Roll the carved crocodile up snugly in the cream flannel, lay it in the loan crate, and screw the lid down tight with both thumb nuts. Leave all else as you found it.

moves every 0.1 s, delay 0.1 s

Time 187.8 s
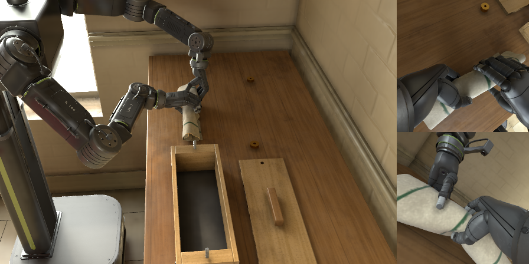C538 R493710549557581516581442506035t513512604i517562605m503558605r489557603l477555592e431682466 L490709562435563458429430506018t511480605i518449606m503451605r490457602l476455592e441648624

hold
hold
hold
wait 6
Rm500497499
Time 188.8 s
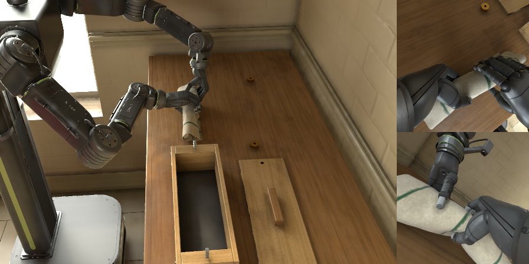C538 R493710549557581516581442506035t513512604i517562605m503557605r489557603l477555592e431682466 L490709562435563458429430506017t511480605i518449606m503451605r490457602l476455592e441648624

hold
Rt500514499
hold
hold
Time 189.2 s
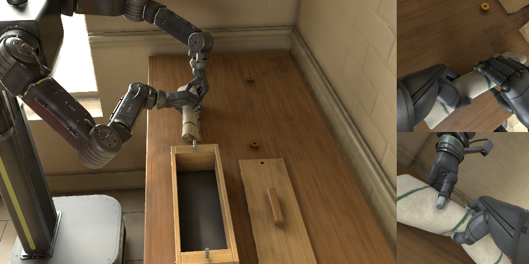C538 R493710549557581516581442506035t513512604i517562605m503557605r489557603l477555592e431682466 L490709562435563458429430506017t511480605i518449606m503451605r490457602l476455592e441648624

hold
hold
hold
hold
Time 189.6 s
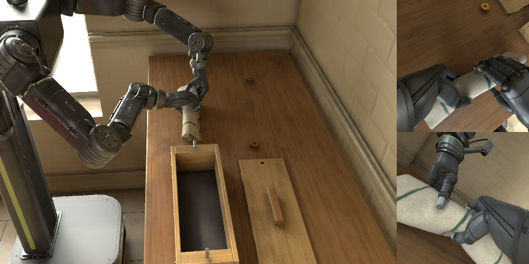C538 R493710549557581516581442506035t513512604i517562605m503557605r489557603l477555592e431682466 L490709562435563458428430505017t511480605i518450606m503451605r490457602l476455592e441648624

hold
hold
hold
hold
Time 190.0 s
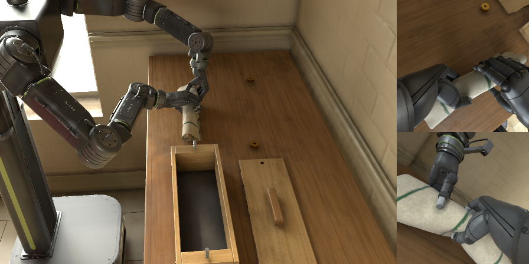C538 R493710549557581516581442506035t513512604i517562605m503557605r489557603l477555592e431682466 L490709562435563458429430505017t511480605i518450606m503451605r490457602l476455592e441648624

hold
hold
Li499509497m500503499
Lt502492498i499500499m500495500r499491502l498492501
Lt502506500i500486501m500487501r499479502l499479501
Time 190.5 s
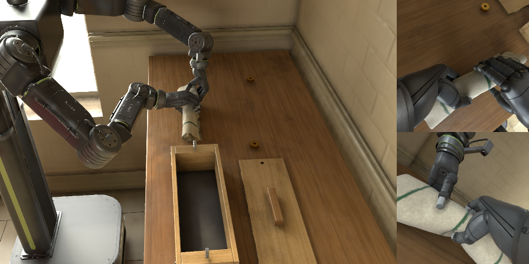C538 R493710549557581516581442506034t513512604i517562605m503557605r489557603l477555592e431682466 L490709562435563458429430505018t511480605i518449606m503450605r489455603l476454593e441648624

Ri500489498 Lt502515500i500478500m500478501r500471500l500474500
Rr501497499l500499500 Lt502518500i500478499l502480499
Rt501513498m500498500 Lt500512499i500488498m500487499l502488498
Lt500504499i500496499r500495499l501494498
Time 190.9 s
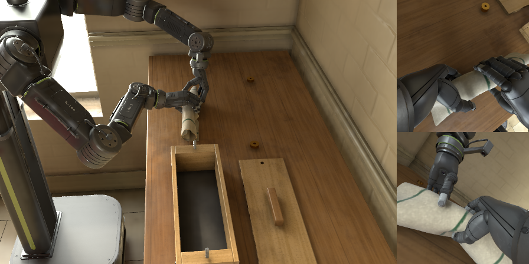C538 R493710549557581516581442506032t512514604i517562605m503555604r490555602l477554592e431682466 L490709562435563458429430505057t513496604i518426605m503428606r489427603l477426592e441648624

hold
Rt501513498
Ri500488498m500498499
Rl500499500
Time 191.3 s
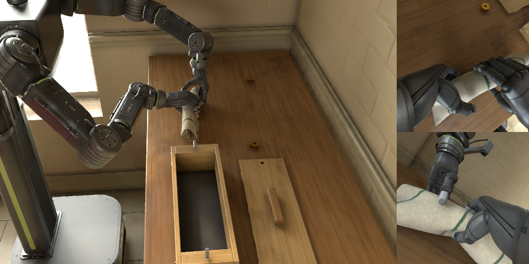C538 R493710549557581516581442506032t512514604i518563605m503555605r490555602l477554592e431682466 L490709562435563458429430505057t513496604i518425605m503426605r489425602l476424591e441648624

hold
hold
Rt501509499i500490499m500499500r500499500 L500498500
Rt500505500i500492499m500500501 L502497501
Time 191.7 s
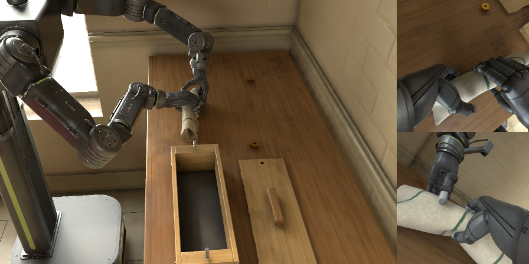C538 R493710549557581516581442506032t513514604i518562605m503555604r490555602l477553591e431682466 L490709562435563458429430505057t513496604i518425605m503426605r489425602l476424591e441648624

L506493504
L509490508
Rt501507500 L512485514
Rt501508500i499492499 L513483519
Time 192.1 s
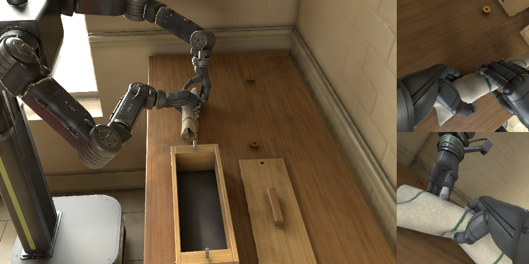C538 R493710549557581516581442506034t512512604i518562606m503555605r490555602l477553591e431682466 L493706564435563458429430505057t513496604i518425605m503426605r489425602l476424591e441647623

Rm500499499 L514483523
Rt501509499i499491499 L512486523
L508491517e502493498
Rt501510499 L503495509
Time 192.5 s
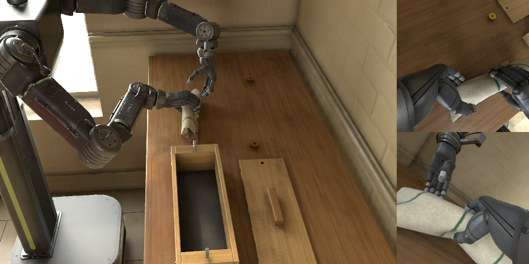C538 R493710549557581516581442506033t512513604i518562606m503555605r490555602l477553591e431682466 L497701571435563458429430505057t513496604i518425605m503426605r489425602l476424591e441644624

Rl500499500
Rm500499500
Rt501510499i500490498
hold
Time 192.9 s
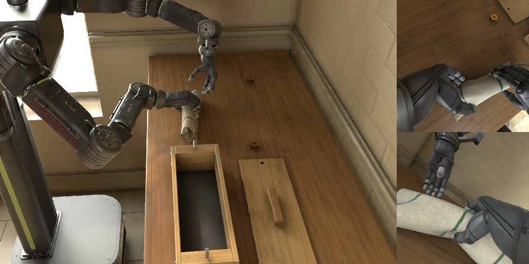C538 R493710549557581516581442506033t512513604i518562606m503555605r490555602l477552591e431682466 L497701572435563458429430505057t513496604i518425605m503426605r489425602l476424591e442643624

Rt501511499r500498499
hold
hold
Rr500499500
L499496501501500498500
